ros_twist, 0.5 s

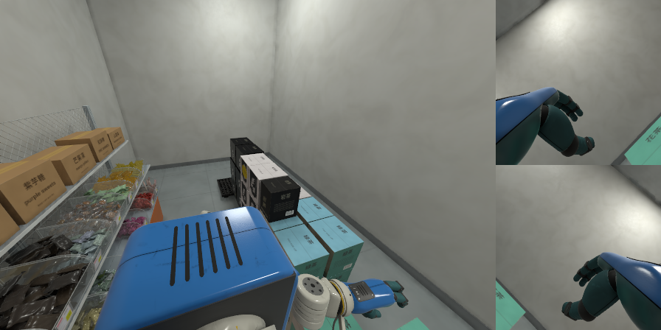R 468 -188 1082, 66 9 -74, 73 11 67, 44, tips 15 17 124, 21 76 126, 4 76 125. L 469 193 1082, 66 -10 -74, -73 10 -67, 44, tips 15 -18 124, 21 -76 125, 4 -77 125. Base. Head 72 25. Camera 80 92 1566, 28 86 -43, 95 -31 0

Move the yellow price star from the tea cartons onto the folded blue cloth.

right_twist: {linear: {x: 0.000, y: 0.000, z: 0.000}, angular: {x: 0.00, y: 0.00, z: 0.00}}
right_gripper: {position: 0.044}
right_thumb: {thumb_x: 0.000, thumb_y: 0.000, thumb_z: 0.000}
right_index: {index_x: 0.000, index_y: 0.000, index_z: 0.000}
right_middle: {middle_x: 0.000, middle_y: 0.000, middle_z: 0.000}
left_twist: {linear: {x: 0.000, y: 0.000, z: 0.000}, angular: {x: 0.00, y: 0.00, z: 0.00}}
left_gripper: {position: 0.044}
left_thumb: {thumb_x: 0.000, thumb_y: 0.000, thumb_z: 0.000}
left_index: {index_x: 0.000, index_y: 0.000, index_z: 0.000}
left_middle: {middle_x: 0.000, middle_y: 0.000, middle_z: 0.000}
cmd_vel: {linear: {x: 0.004, y: 0.217}, angular: {z: 0.000}}
head: {pan: 0.00, tilt: 0.00}
